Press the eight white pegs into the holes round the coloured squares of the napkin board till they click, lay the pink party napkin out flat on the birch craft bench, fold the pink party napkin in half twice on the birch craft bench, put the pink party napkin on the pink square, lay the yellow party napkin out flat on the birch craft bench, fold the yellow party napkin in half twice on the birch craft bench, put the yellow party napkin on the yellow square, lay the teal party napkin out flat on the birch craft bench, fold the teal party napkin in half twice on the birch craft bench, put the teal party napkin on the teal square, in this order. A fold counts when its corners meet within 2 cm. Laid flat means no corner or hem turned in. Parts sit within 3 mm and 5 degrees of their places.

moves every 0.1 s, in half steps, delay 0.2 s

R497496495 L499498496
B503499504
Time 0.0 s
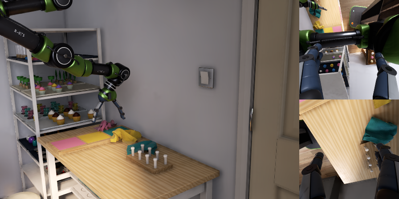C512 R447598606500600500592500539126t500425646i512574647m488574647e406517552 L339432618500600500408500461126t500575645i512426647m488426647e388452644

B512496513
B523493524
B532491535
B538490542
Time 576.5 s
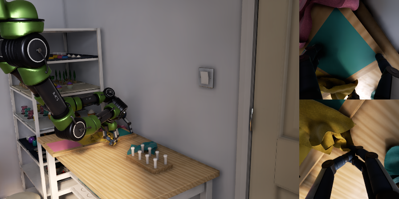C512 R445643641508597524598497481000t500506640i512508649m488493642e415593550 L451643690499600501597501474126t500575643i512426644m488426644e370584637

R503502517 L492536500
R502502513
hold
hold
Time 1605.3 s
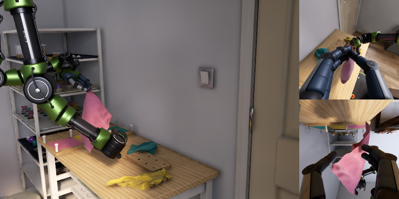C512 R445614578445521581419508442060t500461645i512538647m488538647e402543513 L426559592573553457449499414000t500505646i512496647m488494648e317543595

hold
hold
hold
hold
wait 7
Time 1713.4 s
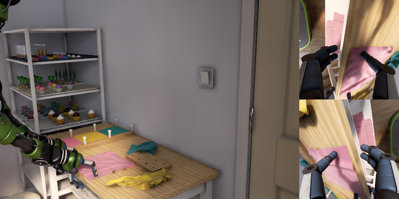C512 R428651549543586527419550469057t500462645i512536647m488536647e368549474 L399651588540586530563450559057t500538646i512464646m488464646e310553590

Lt500497499
Rt500503500
hold
Rt500504500 Lt500497500
R495502497 L494502499
R491502494 L489502494
R486502489t500504500 L485502491t500496500
R484502489 L484502489
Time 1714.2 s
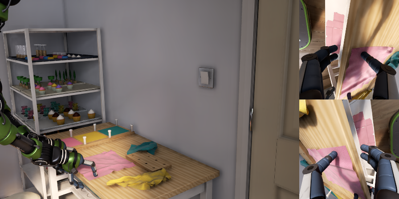C512 R428651549543586527419550469057t500462645i512536647m488536647e369549474 L399651588541586530563450559057t500538645i512464646m488464646e310553590

R482502486 L482502488t500496500
R482504488t500504500 L482504488
R484502489t500505500 L482504490t500496500
R484502487 L484502491t500496501
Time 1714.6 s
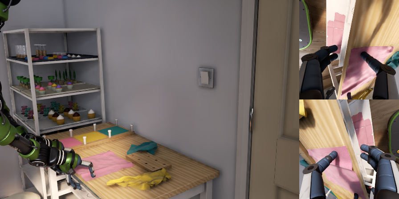C512 R426651547543586527419550469057t500462645i512536647m488536647e369548472 L397651586541586530563449559056t500538645i512464646m488464646e310553591

R484504487 L482502490
R482504486 L482504490
L485504493t500495500
hold
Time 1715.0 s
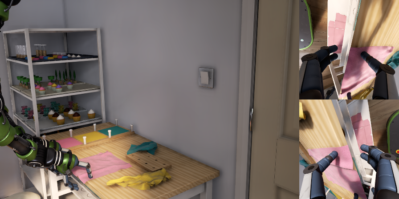C512 R423651545543586527419550469056t500463646i512536647m488536647e371548470 L394651584541586531563449559057t500538646i512464646m488464646e309553592

R496504497
Lt500494499
hold
Lt500494499
hold
R498502498 L498502502
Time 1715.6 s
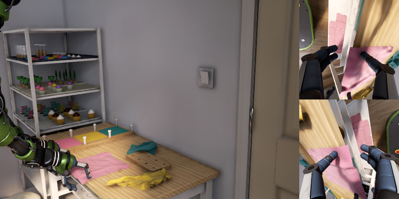C512 R422651545543586527419550469056t500463646i512536647m488536647e372547469 L393651583541586530563449559056t500537646i512464646m488464646e308553592

R498496500 L498498502
R502492502 L502494502
R507492507 L507494507
R514494513 L514494511
R518496514t500498500 L518496514t500499500
R519498516t500497500 L520496514t500501500
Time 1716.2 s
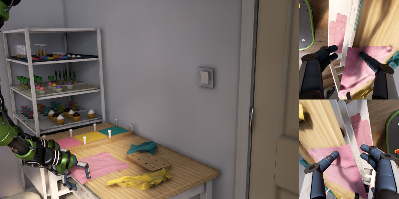C512 R423650545543586527419550469053t500466646i512536647m488536647e372547468 L394651583540586530563450559052t500533645i512464646m488464646e308553593

R521498516 L519498516t500504500
R520498514t500498500 L520496514
R518492512 L518492514
R513486509t500499500 L512486511t500502500
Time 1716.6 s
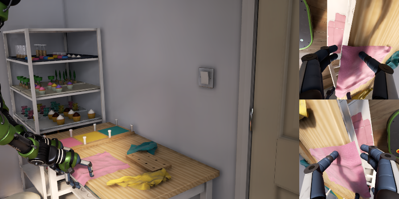C512 R426650547543586527419550469054t500464645i512536647m488536647e369548471 L397650586540587530563450559052t500534645i512464646m488464646e308553592

R507478505 L507480507
R502476500 L500476502
R498474498 L496474499
R496476497 L494474499
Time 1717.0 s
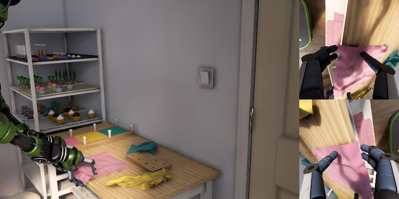C512 R428648549542586527419550469055t500463645i512536647m488536647e367548472 L399648588540587530563450559055t500537645i512464646m488464646e308553592

R496480497 L496480499
R496486497 L496486499
hold
R498496500
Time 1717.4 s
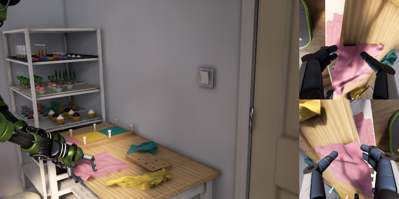C512 R428644549542586527419550469056t500463645i512536647m488536647e366547469 L399644588540587530563450559055t500537645i512464646m488464646e305553593

hold
hold
R482502488 L482500488
R470504478 L468502477
R470504478 L467502479
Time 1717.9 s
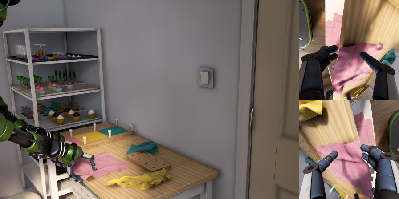C512 R428643549543586527419550469056t500463645i512536647m488536647e366546468 L399643588540586530563450559055t500537645i512464646m488464646e304553594

L480502488
hold
hold
hold
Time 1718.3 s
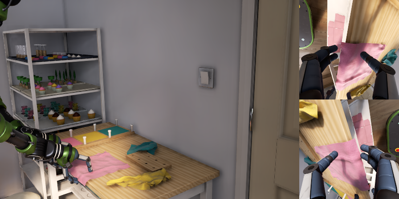C512 R424644546543586527419550469056t500463645i512536647m488536647e369545465 L394644585540586530563450559056t500537645i512464646m488464646e303553595

hold
L500500500
R500504500 L500504498498500500500
R500508500 L502508498
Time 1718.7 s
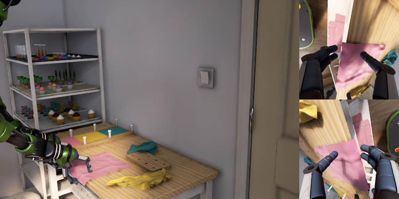C512 R424644545543586527419550469056t500463645i512536647m488536647e369545465 L394644585540586530563450559056t500537645i512464646m488464646e303553595

R500510500502498502500 L502512498
R498512502 L502514498
R498512500 L500516498
R498512502500500500500 L500514498
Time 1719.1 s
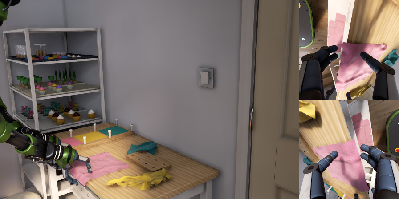C512 R424645545542587527419549468056t500463645i512536647m488536647e369546465 L395645584540587529563450560056t500537645i512464646m488464646e304553595

R498512500 L500514500
R498512502 L502514500
R498512500 L500516500
R498514500 L500514500
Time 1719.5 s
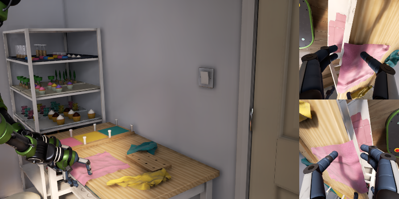C512 R424647546542587528419549468056t500463645i512536647m488536647e369546467 L395648584540587529563450560056t500537645i512464646m488464646e306553594

R498514500 L500514500
R498512500 L500512500
L500508500
hold
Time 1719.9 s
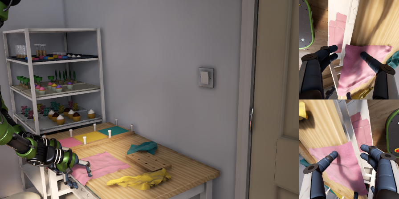C512 R423650546542587528419549469056t500463645i512536647m488536647e370547468 L395650584540587529563450560056t500537645i512464646m488464646e307553593

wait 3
R500502500
L498502500
R500504500 L498504500
hold
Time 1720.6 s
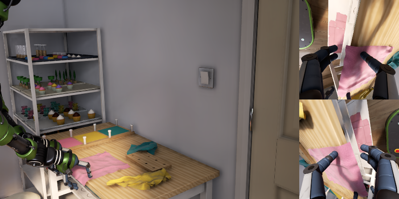C512 R423651545542587528419549468056t500463645i512536647m488536647e370547469 L395651584540587529563450560056t500537645i512464646m488464646e308553592

hold
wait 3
R500502502 Lt500499501
L500502500t500498501
hold
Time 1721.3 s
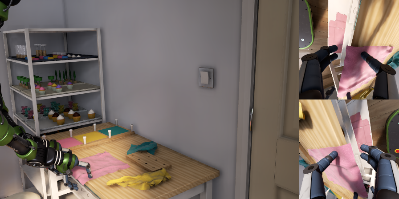C512 R423651545542587528419549468056t500463645i512536647m488536647e370547469 L395651584541586530563450560057t500538645i512464646m488464646e309553592

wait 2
R496502499 L498504500
R493502496 L493502496
R487502491 L489502492
R484502489t500502500 L485502491t500497499
R486502489 L485502491
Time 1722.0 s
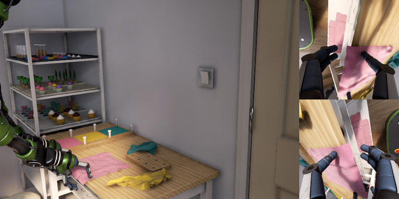C512 R423651545542586528419549468057t500461645i512536647m488536647e371547469 L394651583541586530563450560057t500539646i512464646m488464646e309553592

Rt500503500 L489502494t500496499
hold
R496500497t500504500
Lt500497500
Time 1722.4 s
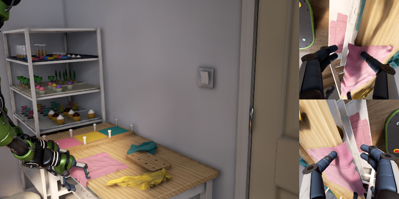C512 R421651544542586528419550469058t500461646i512536647m488536647e373547467 L393651582541586530563450560056t500537645i512464646m488464646e308553592

Rt500504500
hold
hold
hold
hold
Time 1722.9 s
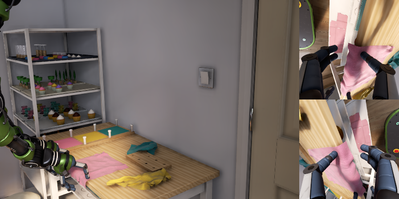C512 R421651544542586528419549469056t500463646i512536647m488536647e373547467 L393651582541586530563450560056t500537645i512464646m488464646e308553592

Rt500503500
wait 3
R496496497504500493500 L496496499503500495500
R497492495509500485500t500503500 L495492497509498487500
R495486495512500480500 L495486495514498482500
R495484495512500480500t500499500 L497484493514500480500t500501500
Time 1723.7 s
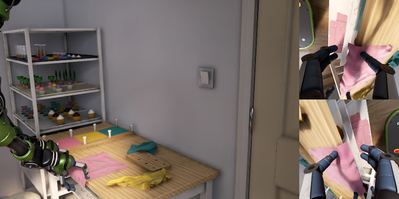C512 R421651544544585529420551469054t500464646i512536647m488536647e373547467 L392651582542586531562448559054t500536645i512464646m488464646e308553593

R496488497509500485500t500498500 L497488495511500486500t500502500
hold
L500496500503500496500
Rt500499500
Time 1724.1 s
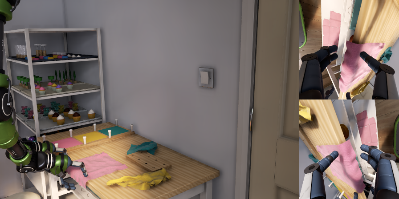C512 R420649543552579534426561473055t500464646i512536647m488536647e380547467 L392649581550579537556439555055t500536645i512464646m488464646e310553591

hold
R498500500
hold
hold
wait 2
